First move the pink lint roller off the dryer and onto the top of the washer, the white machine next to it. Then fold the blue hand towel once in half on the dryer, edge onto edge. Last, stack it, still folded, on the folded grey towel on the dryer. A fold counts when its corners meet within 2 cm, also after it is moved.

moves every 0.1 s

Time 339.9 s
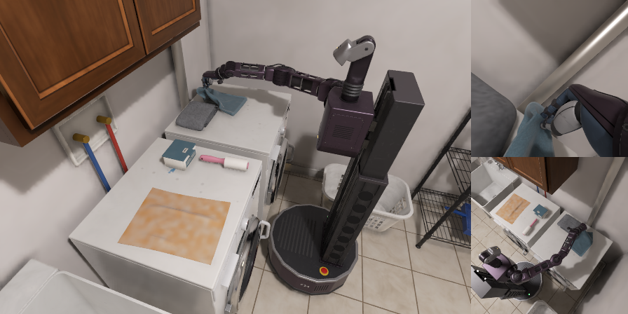C542 R456671587465592518415461536000t511530605i519542605m503543606r489539602l477540592e558642559

R476492457501491502500
R479494456501491501500
R482497455501492501500
R483499454501492501500e488498485
R484501453500492500500
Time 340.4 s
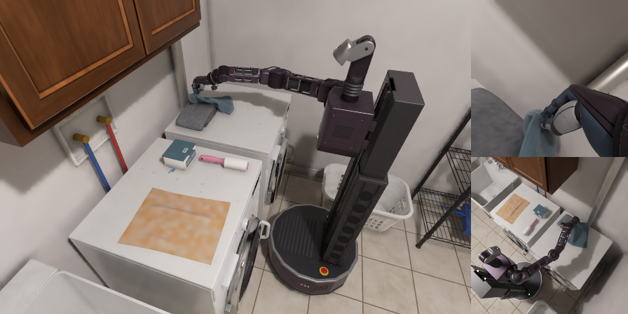C542 R446670566462591515412459523000t512530605i519542605m503543606r489539602l477540592e551642551

R484501452500492500500
R484503453500492500500
R485504455500493500500
R486506457499494500500
R488510460499495500500
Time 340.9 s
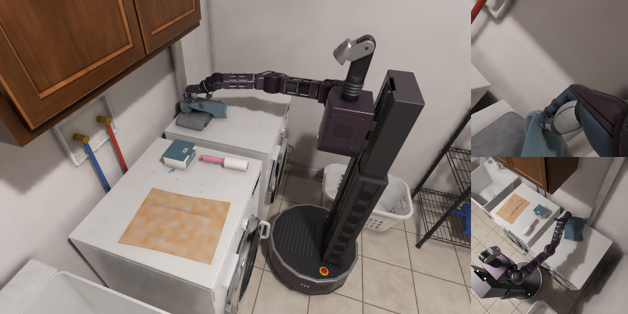C542 R438672545461591509409460513000t512530605i519542606m503543606r489539602l477540592e544643540

R489514464499496501500
R491517468499497501500
R492518471499498500500
R494518474499498500500
R495518478
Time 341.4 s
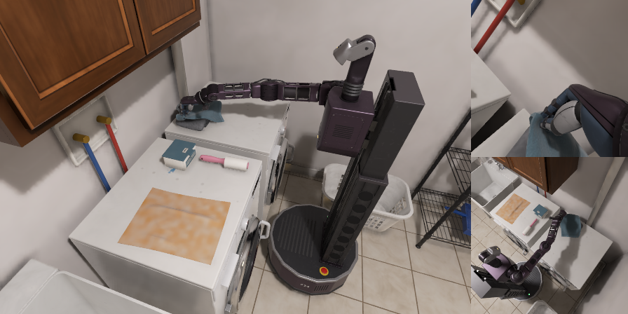C542 R434680531460591506409459510000t512530605i519542606m503543606r489539602l477540592e540646529

R497514484
R499507491
hold
hold
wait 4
R502499494499499500500
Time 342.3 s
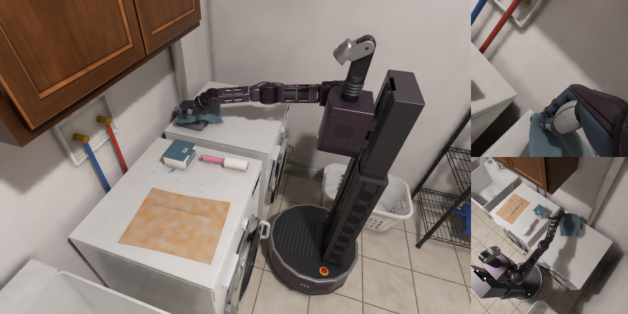C542 R433683528460591506409459510000t512530605i519542606m503543606r489538602l477540592e539648524

R504499489
R505499485499498500500
R506499485e504500513
R506499485500498500500e505499511
R506499486e504499509
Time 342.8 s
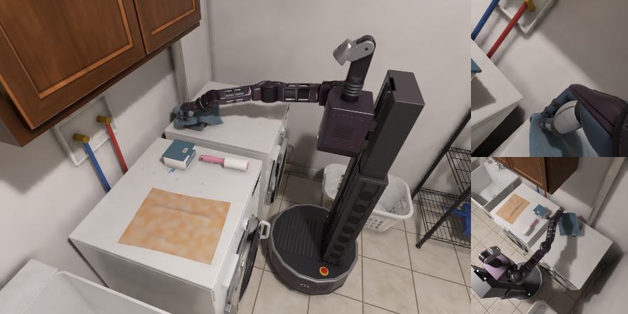C542 R435683523460591504409459508000t512530605i519542606m504543606r489538602l477540592e540648530

R505499490
hold
hold
hold
hold
Rt506539477i496477487m501489493r500501501l500501500
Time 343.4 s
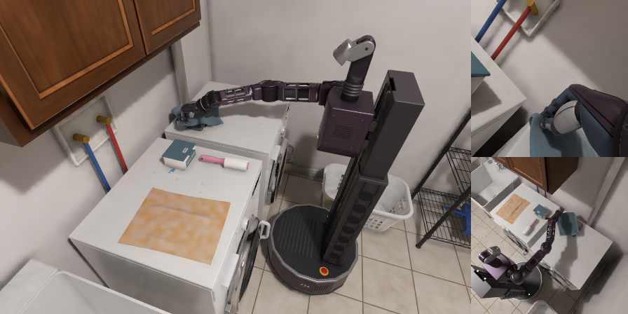C542 R436683521460591504409460507000t512530605i519542606m503543606r489538602l477540592e541648531

Rt503522490i498492496m500500497r499508501l498509501
Rt501497499i500512500m500511499r499520501l498519501
Rt501484500i500519500m501516500r500520500l500520500
Rt502480500i499519499m501516500r500518500l502516499
Ri499515499m501513500r501509499
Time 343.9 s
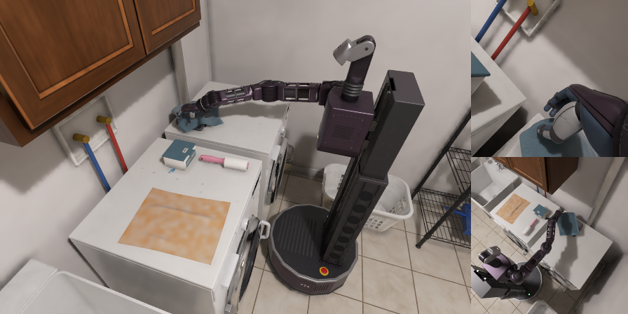C542 R436683521460591504409460507030t513517604i518561605m503559605r489561603l476562592e541648531

Rt500494500i499506500m500507501r501505499l501505499
Rt499500500i500501500
Rt500501500r500501500
hold
Ri500499500
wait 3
R503488498
R506476497
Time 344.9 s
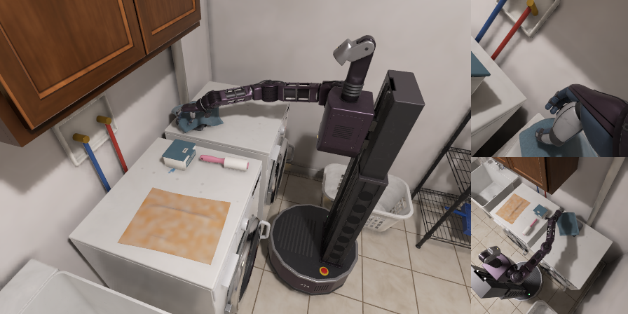C542 R436682520460592504409460507036t513515604i518563605m503564606r489564602l477565591e541648532

R512462495
R520456493499500499500
R531455490499500497500
R541461488499500495500e516478533
R549470486499500494500e519478532
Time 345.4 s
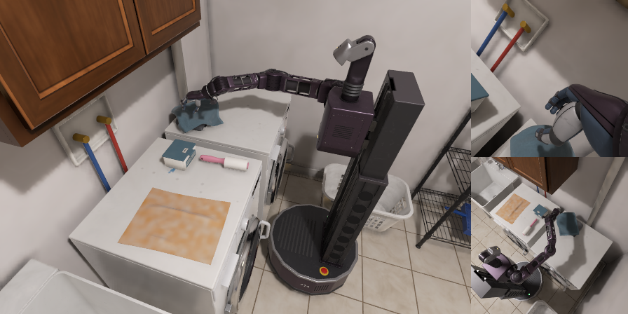C542 R447663517462593503408462508036t513515604i518563605m503564606r489564602l477565591e546639544

R552475486498501494500
R553478485498501493500
R550480486498501493500
R543483487499500493500e514480514
R532488490499500495500e512478510
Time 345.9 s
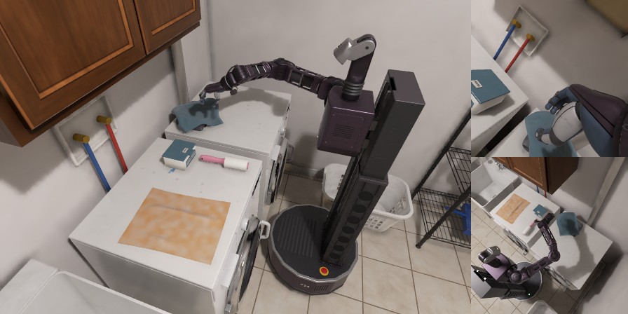C542 R471653512471596501405471510036t513515604i518563605m503564606r489564602l477565591e554631555

R518493494
hold
hold
R501500498500500499500
R501499498
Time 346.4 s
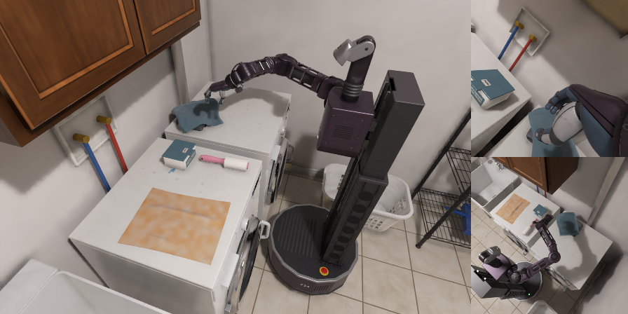C542 R475651510474596500404474511036t513515604i518563605m503564606r489564602l477565591e556627556

hold
hold
hold
hold
hold
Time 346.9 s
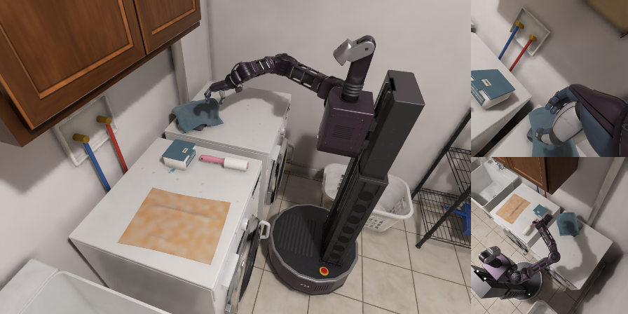C542 R476651510474597500404474511036t513515604i518563605m503564606r489564602l477565591e556627556

hold
hold
hold
hold
hold
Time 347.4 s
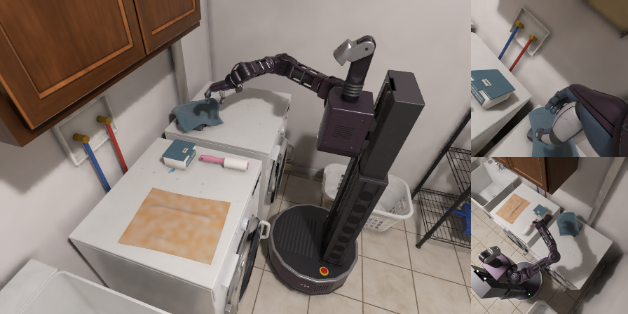C542 R476651510474597500404474511036t513515604i518563605m503564606r489564602l477565591e556627556

done
